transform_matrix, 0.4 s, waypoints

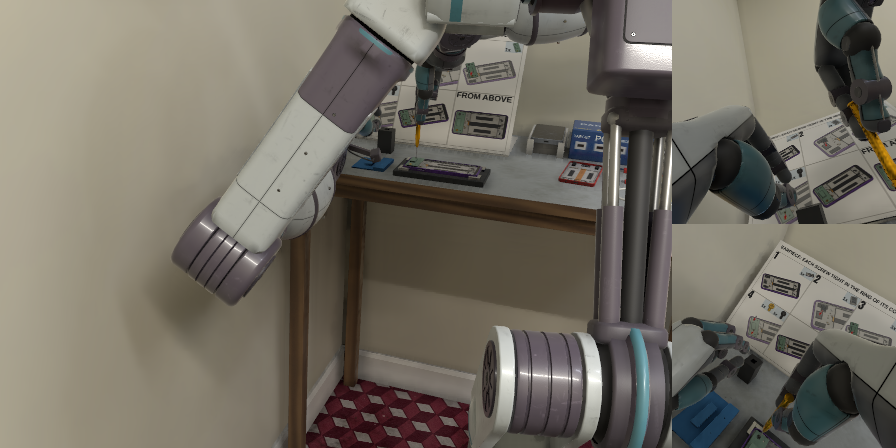R 635 247 938, 11 12 -99, 99 3 12, 0, tips 22 46 153, 25 67 155, 9 56 78. L 706 349 906, 88 -31 -36, -41 -10 -91, 0, tips 22 -45 154, 25 -71 155, 9 -55 93. Base. Camera -817 214 1254, 92 13 -37, 15 -99 3
right matrix: -0.042 0.993 0.112 0.635 0.992 0.028 0.124 0.247 0.120 0.116 -0.986 0.938; gripper: 0.000; thumb: 0.022 0.046 0.153; index: 0.025 0.067 0.155; middle: 0.009 0.056 0.078
left matrix: -0.246 -0.407 0.879 0.706 -0.944 -0.104 -0.313 0.349 0.219 -0.907 -0.359 0.906; gripper: 0.000; thumb: 0.022 -0.045 0.154; index: 0.025 -0.071 0.155; middle: 0.009 -0.055 0.093
base: 0.000 0.000 0.000

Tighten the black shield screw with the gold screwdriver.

right matrix: 0.159 0.978 0.132 0.634 0.981 -0.172 0.093 0.248 0.113 0.115 -0.987 0.934; thumb: 0.024 0.065 0.146; index: 0.028 0.049 0.148; middle: 0.009 0.056 0.079
left matrix: -0.247 -0.408 0.879 0.706 -0.944 -0.104 -0.313 0.349 0.219 -0.907 -0.359 0.906; gripper: 0.001; index: 0.024 -0.071 0.156
